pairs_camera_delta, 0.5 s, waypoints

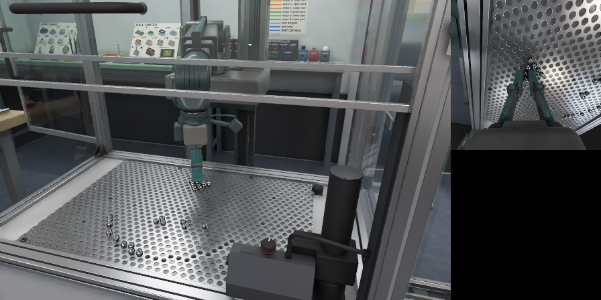R -67 57 760, 0 92 39, 9 39 -92, 11. Camera 382, 0 -92 -39

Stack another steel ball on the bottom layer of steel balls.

position x=+0 y=+3 z=+1 rotation rx=-0.1 ry=+0.0 rz=+0.0 grip=+8
